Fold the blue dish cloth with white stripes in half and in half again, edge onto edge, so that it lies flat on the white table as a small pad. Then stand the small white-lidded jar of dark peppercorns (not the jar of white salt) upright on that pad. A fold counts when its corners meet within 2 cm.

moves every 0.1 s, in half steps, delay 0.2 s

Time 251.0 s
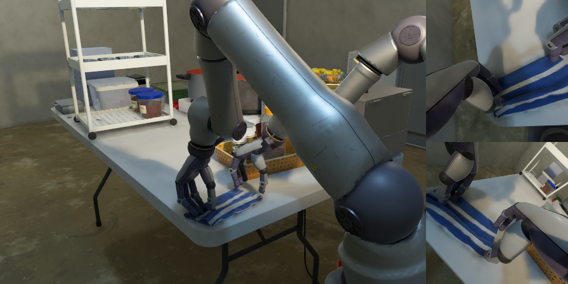C518 R525607487500600499423501564059t517511637i526586638m505588638r485585634 L495613461531591473574459447017t517465637i524432638m506432637r487432634

R521476505492506497500i500501500m500501500r500504500
R512488501
R504496501499502497500i500501500
Rr500501500
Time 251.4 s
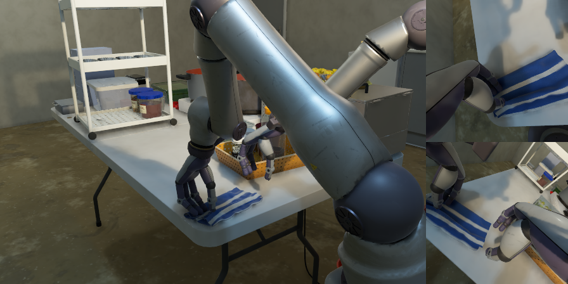C518 R531599489500600491428506569053t517516637i526585638m506586638r485585634 L495613461531591473574459447017t517465637i524432638m506432637r487432634

hold
hold
L500510500i501491503
L499510504
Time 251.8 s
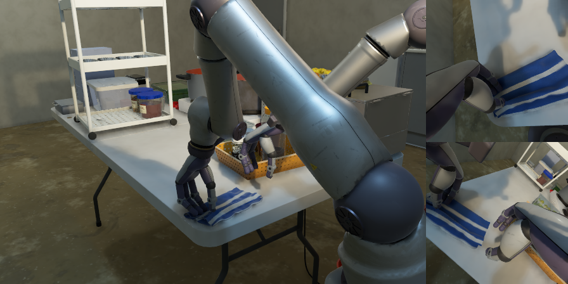C518 R531599489502600491429507570054t517516637i526586638m505587637r485587634 L495613461531591473574459447017t517465637i524432638m505432637r487432634

L497510508
L497508512m500500501
R500502500 L494508516i501487502
L494508516i501486502
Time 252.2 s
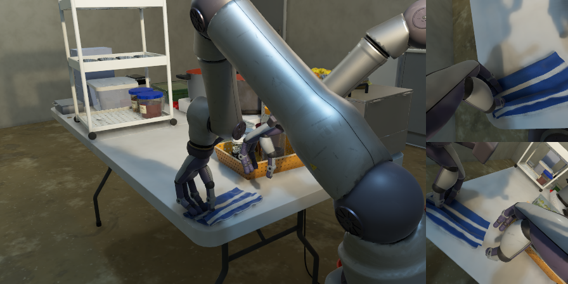C518 R531599489502600491429507570054t517516637i526586638m506587637r485587634 L494613462531591473574459447014t517465637i524436638m506433637r487432634

L496508514i501485503
L495506511m500498501
L498496506i501485503
L500484500m500498501
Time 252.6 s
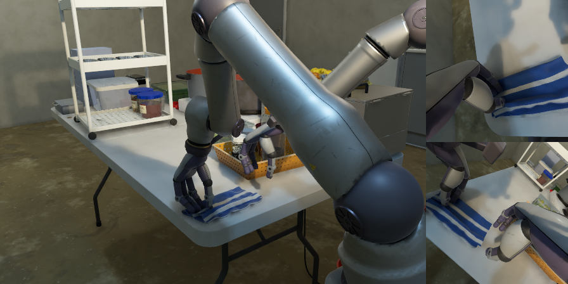C518 R531599489502600491429507570054t517516637i526586638m506587637r485587634 L492613466531591472574459447015t517465637i524435637m506434637r487432634

L500470500i501488502m500499500
L500462500i500495501
L502466501i499508499m500501500
L500476500i499512498m500501500
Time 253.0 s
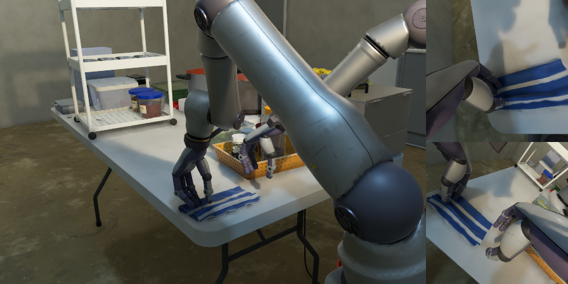C518 R531599489502600491429507570054t517516637i526586638m506587637r485587634 L492609466531591472574459447023t517465637i525420640m505432638r487432634

L500486500
hold
Li500502499
hold
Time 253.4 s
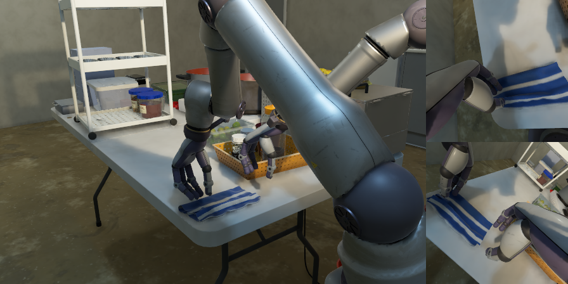C518 R531599489502600491429507570054t517516637i526586638m506587637r485587634 L492604466531591472574458447017t517465637i524431639m506432638r487432634

R499500497t500503500i500497500m500498500r500497500 Lt500502500i500498500m500497500r500497500
R499504490500504500500t500509500i499491500m500492500r501492500 L497502498506502506500t500503500i500496500m500496500r500496500
R499510480501506498500t500512500i499488500m500489500r501488500 L494504494510504514500i500497500
R499514473501508498500t500511500i499489500m500489500r501489500 L497506491514506519500
R498516470501510498500t500503500m500496500r500495500 L496506488517506521500
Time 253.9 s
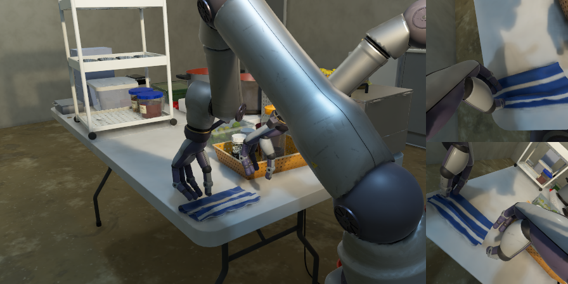C518 R531600487502600491430508571043t517521637i525580638m505582638r485581634 L492604466528593474575462445021t517467637i524430638m505429638r486429634

R498516467499510497500t500503500m500496500r500497500 L499508487519508522500
R499518466499510497500t500500499i500498500m500500501 L498508489519508522500
R500520468501510498500t500502499m500499500 L498510489520508521500
R498518470501508498500t500499500i500500499 L498510489520508521500
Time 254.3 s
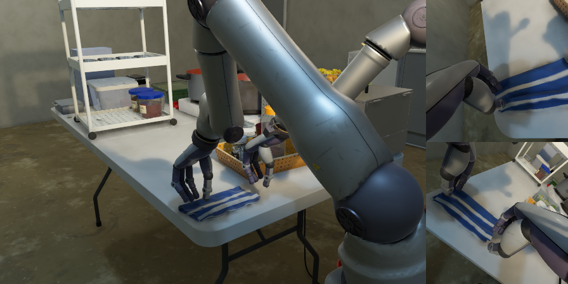C518 R531603480503600492436508576028t517528637i524572638m506574638r486573634 L490606464510598484576482438023t517468637i524429638m505428638r486428634

R498518477499506497500t500502500i500499499 L497512491517508518500
R501518488m500499500 L497512493513506516500
R500520493 L499516494509504511500
R501518496 L501518496507502507500
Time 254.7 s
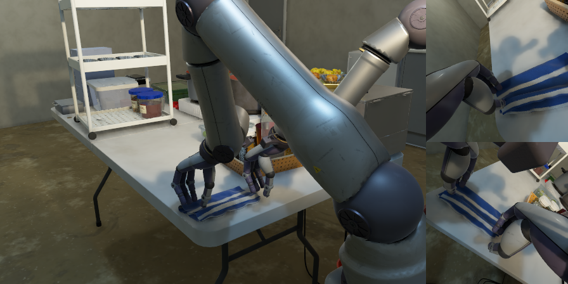C518 R531607475504600492440509580026t517529636i524570637m506574638r486572634 L489608462495600497574502432023t517468637i524429638m506428638r486428634

R500520500500502500500 L498520499
R500518500t500499500i500502500 L500520500
R500516500t500501500i500501500 L500520500
R500516500 L498518499
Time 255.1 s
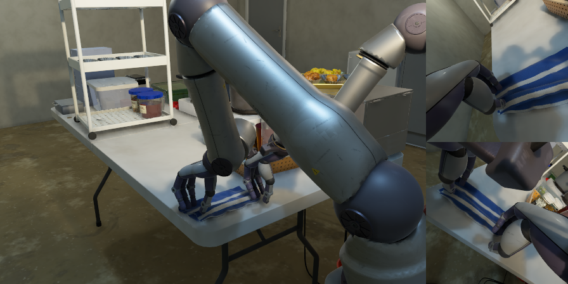C518 R531612474504600492441509580024t517531636i524570637m505573638r486572634 L489612461490599502573509432023t517468637i524429638m506428638r486428634

Rr500495500 L500512500
hold
R501506498m500501501
hold
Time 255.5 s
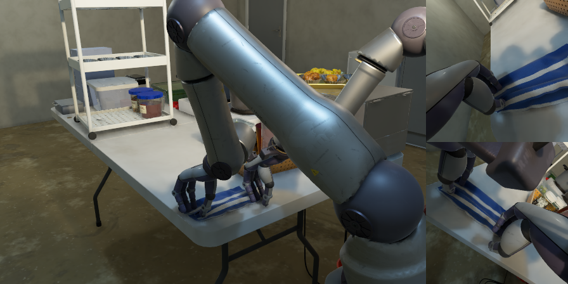C518 R530613474504600492441508580023t517532636i524571637m506572637r487570634 L489614461490599502573508432022t516468637i524429638m506428638r486428634

hold
R503508499 Lt501501501
R504508501
R508508503m500501501 Lt501502501
R509508504
R509508504
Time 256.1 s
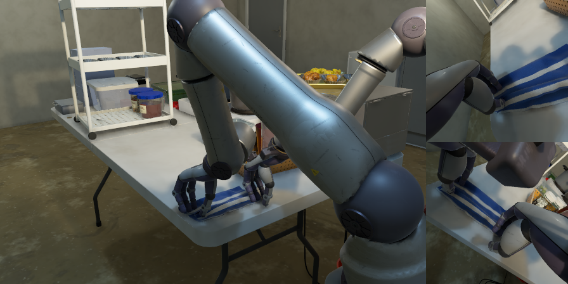C518 R531613475503600493441508580023t517531636i524570637m505571637r487568634 L489614461490600502573508432022t516467637i524429638m506428638r486428634

R511508505i500502501r500503500
R511508505t500501500r500501500
R509508504r500499500
Ri500501500m500501501
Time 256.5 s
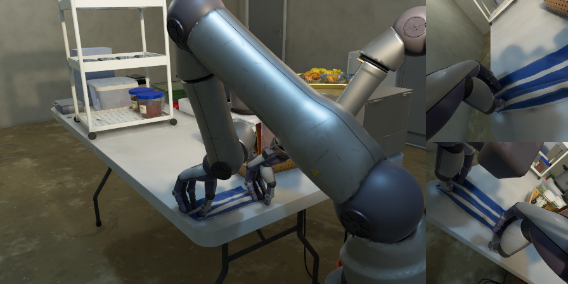C518 R532613475503600493441508580022t517531636i524570637m506570637r487568634 L489614461490600502573508432022t516468637i524429638m506428638r486428634

Rt499499501i500501501m500502501r500504500 Lt501503500
hold
hold
R508510503
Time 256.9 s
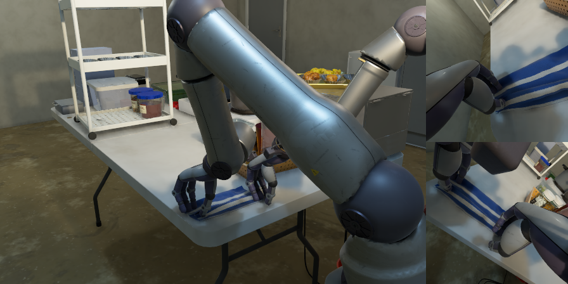C518 R533613476503600492441508580022t517532636i524571637m506570637r487568634 L489614462490600502573508432022t516468637i524429638m505428638r486428634

R511510505m500502502
R511510505i500502501
R511510505m500503501
Ri500503500m500503501 Lt500503502
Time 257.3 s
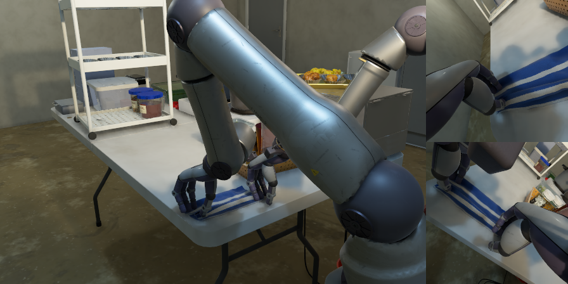C518 R533613476503600492440508580023t516531637i524570638m506571637r486572634 L489614462490600502573508432023t517468636i524429638m505428638r486428634

hold
Lt499503502
hold
Lt498505501i500498500m500498500r500498500
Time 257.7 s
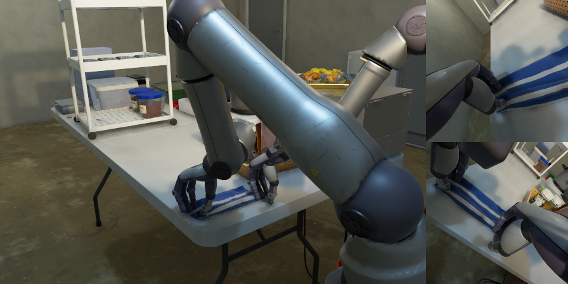C518 R534613477503600492440508580024t516531637i524571638m505571638r486572634 L489614462490600502573508432023t518468637i524429638m506428638r486428634

L499512494t498512500i501492500m500493500r499493500
L500512493t498520499i501487500m500487499r499489500
Rm500503502 L499510490t497525499i501486500m500486500r499489500
L499508490t496524499i501491500m500491500r499491500
L501498491t496519499
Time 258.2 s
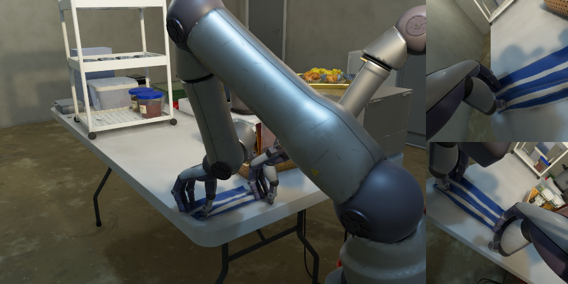C518 R534613477503600493440508580024t516531637i524571638m505571637r486572634 L489614461490600502573508432035t519473637i525421638m506421638r486421634

R504508501i500502501 L502488494t496513499
R504496501 L497478501499500502500t498505500i500501500m500501500r500501500
R503484499 L496470507496496499500t501492501i500503500r501506500
R491472503500500500500 L492460512494492498500t502489501
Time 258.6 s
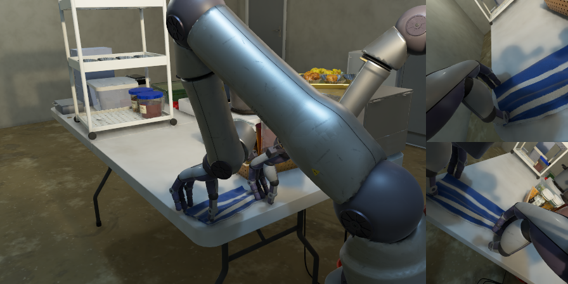C518 R534613477503600493441508580024t516531637i524572638m506571638r486572634 L489613460490600501573508432068t515497636i526413638m506412638r485412634

R477470506502502504500i500499500m500499499 L493450514492492497500t501495501i500499500m500499500r500497500
R464476510506504506500i500498499m500498498 L493448514492492497500t500494500
R458486513507504507500m500498499 L493454514492492497500
R455492513506504509500 L493466510494492498500
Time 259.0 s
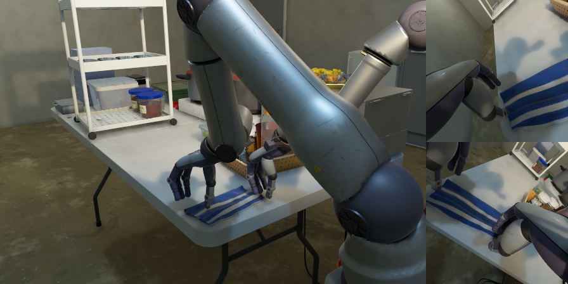C518 R532608478502600493441507581026t516531637i524573639m505574639r486572634 L487604462492600497576504435059t516489637i526415638m505413638r485417634

R458494513506504509500 L497476508496496499500
R466494511506504506500 L498486503497498501500
R477496506504504505500
R488498504 L500500500
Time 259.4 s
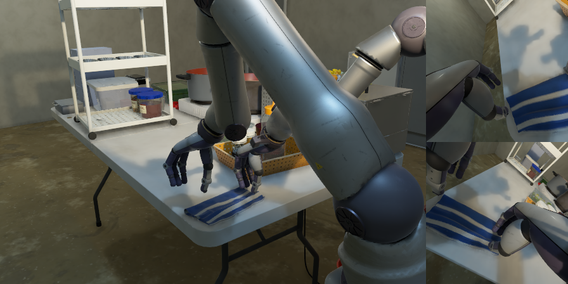C518 R523606481496600497443500582024t516531637i524571638m505572638r486572634 L486596464494599492579500439056t516485637i526413638m505412638r485412634

hold
hold
hold
R488504489501494498500 L496494499499506497500
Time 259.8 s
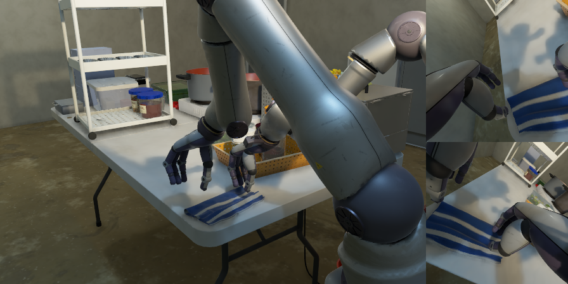C518 R519605482494600499445498583024t516531637i524571638m506572638r486572634 L486596464493599491579500439056t516485637i526413638m506412638r485412634

R477510480502488497500 L492486497499512494500
R470516473503486495500 L489480498499518494500
R471520476504486493500 L489478498500522493500
R478522483505490496500 L485478497500522493500
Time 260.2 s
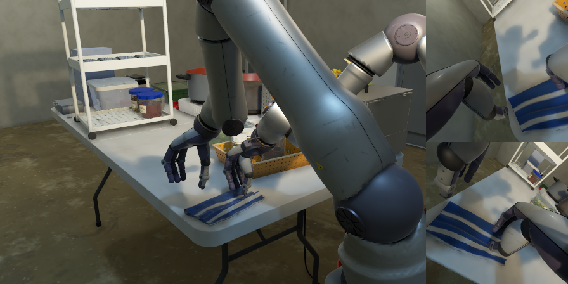C518 R516607479496600500440498580024t516531637i524571638m505572638r486572634 L485594463495599491575498434056t516485637i526413638m505412638r485412634

R489522491503494499500 L489480498500520493500
R495522497 L491484499499516494500
R498518499 L494488498499510497500
R500512500 L496494499501506498500
